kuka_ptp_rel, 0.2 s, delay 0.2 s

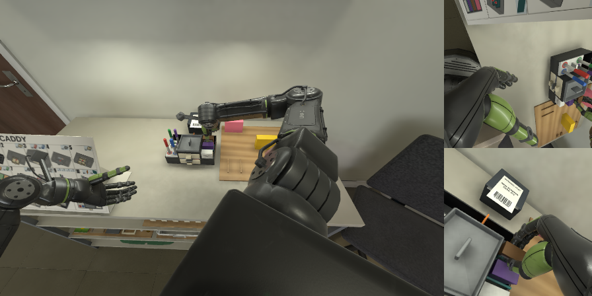R joints 28 83 -44 111 41 -77 97, 412 -501 106, 3 3 -100, 49 -87 -2, 22, tips 15 27 125, 24 63 125, 6 64 125, -10 42 58, -21 41 53. L joints 63 10 -65 74 92 -72 110, 464 -144 182, -43 -88 -20, -28 -8 96, 96, tips 15 12 123, 21 -106 124, 4 -106 125, -13 -107 122, -28 -104 102. Torso joints 451. Base. Head -58 47. Camera 65 -70 620, 36 -58 -73, -85 -53 0

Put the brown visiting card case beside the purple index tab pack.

R: GRIP(30.8)
R: SET_thumb({thumb_x 0.0, thumb_y -4.6, thumb_z 0.2})
R: SET_index({index_x 0.2, index_y 4.6, index_z 0.2})
R: SET_middle({middle_x 0.1, middle_y 4.5, middle_z 0.3})
